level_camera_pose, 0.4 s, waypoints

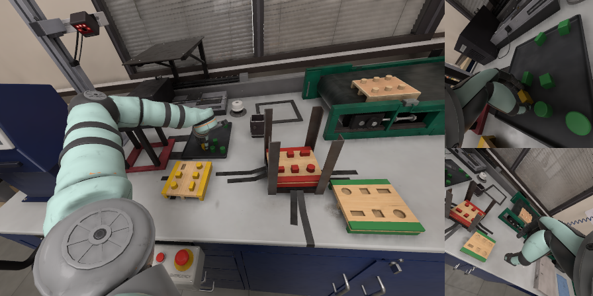R 314 76 143, 0 100 0, 25 0 97, 26, tips 13 13 104, 13 66 105, 5 36 62. L -154 471 571, 0 100 0, 60 -1 -80, 28, tips 12 -19 104, 20 -60 105, 6 -60 105. Base. Head 46 33. Camera 498, -10 65 75, 99 15 0
R579519286500600500525500597026t500500500i500500500m500500500 L461618393500600500560499420028t500500500i500500500m500500500 B500500500 E500500

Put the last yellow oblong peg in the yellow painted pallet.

Rt500499500i500501500m499500500 L462617393500600500560499420009t501485497i499507499m499507498 E499500
